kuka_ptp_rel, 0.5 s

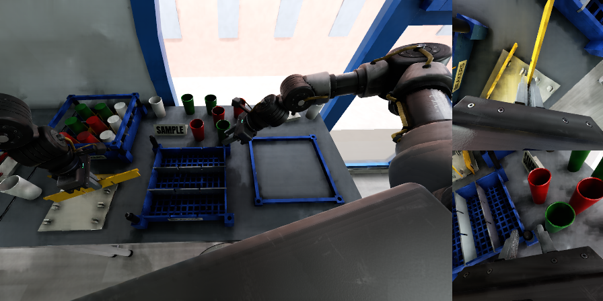R joints 90 47 -110 119 -30 -13 -89, 521 -147 950, 33 57 -75, 87 -50 0, 38. L joints 103 44 -117 117 -70 0 -104, 464 307 938, 1 0 -100, -100 -8 -1, 3. Torso joints 763. Base. Head -17 54. Camera 122 -22 1449, 56 -17 -81, -29 -96 0

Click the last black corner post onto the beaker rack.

R: PTP_REL {A1 5.88, A2 8.09, A3 -0.33, A4 -1.58, A5 -5.60, A6 4.41, A7 4.74}
L: PTP_REL {A1 -1.21, A2 -20.14, A3 3.39, A4 -1.49, A5 1.47, A6 1.16, A7 48.09}
L: GRIP(0.0)
SET_torso({t1 1.4})
